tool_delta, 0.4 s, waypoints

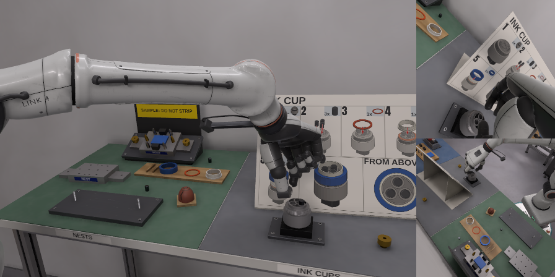R 166 367 677, 23 97 -13, 46 1 89, 14, tips 24 41 154, 25 92 157, 9 62 106, -14 57 92, -31 55 84. Camera 1350, -2 33 94, 100 6 0

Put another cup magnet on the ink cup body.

R654514452499503500499t500501500i499499500m500500500r500500501l501500500
